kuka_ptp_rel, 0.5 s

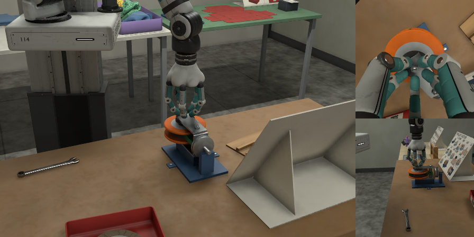R joints -58 39 107 0 34 34, 330 438 135, 0 0 -100, 92 40 0, 24, tips 0 -20 146, 19 -6 147, 12 16 147, -11 16 146, -19 -6 147. Torso joints 861. Camera 1439 381 664, -89 3 -45, 3 100 1

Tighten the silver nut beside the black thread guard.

PTP_REL {A1 -0.11, A2 0.13, A3 -0.23, A4 -0.49, A5 0.38, A6 -54.65}
GRIP(24.1)
